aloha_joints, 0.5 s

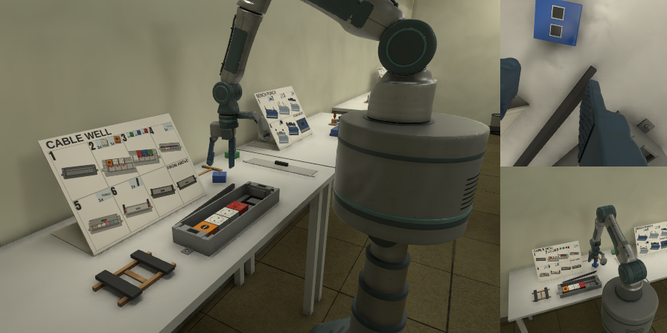R joints -17 54 105 1 20 -113, 529 151 87, -1 0 -100, -78 -63 0, 59. Torso joints 296. Base. Camera -299 871 469, 67 -66 -34, -70 -71 0
[-0.293, 0.951, 1.839, 0.013, 0.355, -1.970, 0.65, 0.296, 0.000, 0.000, 0.000]

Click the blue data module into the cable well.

[-0.218, 1.045, 1.677, -0.006, 0.417, -2.136, 0.65, 0.296, 0.000, 0.000, 0.000]
